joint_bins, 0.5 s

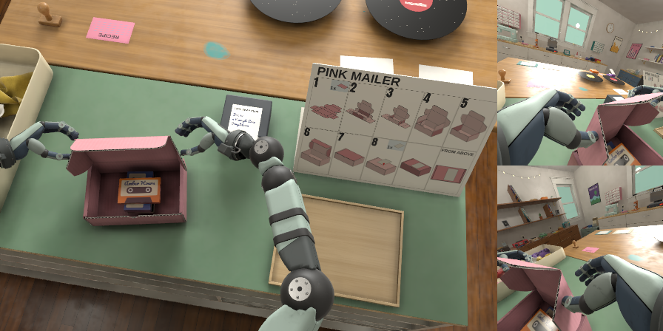R joints 102 36 62 59 -3 -44 -8, 665 -119 176, -21 88 -43, 97 23 0, 39, tips 12 14 105, 18 66 105, 3 65 105, -11 66 102. L joints 118 28 17 66 -45 -25 24, 652 129 178, -12 -90 -43, -99 13 0, 40, tips 12 -13 104, 18 -65 105, 4 -65 106, -11 -66 102. Torso joints 617. Base. Camera 224 -263 1100, 38 0 -92, 1 -100 1

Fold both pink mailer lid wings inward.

126 122 130 128 125 121 127 125 128 127 128 128 128 128 128 128 128 128 128 128 124 122 133 126 124 122 127 126 129 128 128 128 128 128 128 128 128 128 128 128 128 128 128 128
